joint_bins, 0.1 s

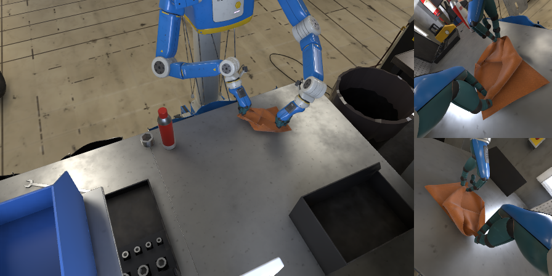R joints 14 26 -34 117 7 -82 40, 502 -104 36, 0 0 -100, 100 9 0, 0, tips 14 37 125, 17 51 126, 7 46 63. L joints 53 22 -45 56 79 -68 -61, 627 34 17, 0 8 -100, -5 100 8, 4, tips 15 -33 124, 16 -60 125, 6 -44 74. Torso joints 722. Base. Camera 1188 -585 999, -53 24 -82, 41 91 -1

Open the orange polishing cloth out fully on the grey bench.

128 128 128 128 128 128 128 0 128 128 128 128 128 128 128 128 128 129 128 126 129 126 128 131 0 128 128 128 128 128 128 128 128 128 128 128 128 128
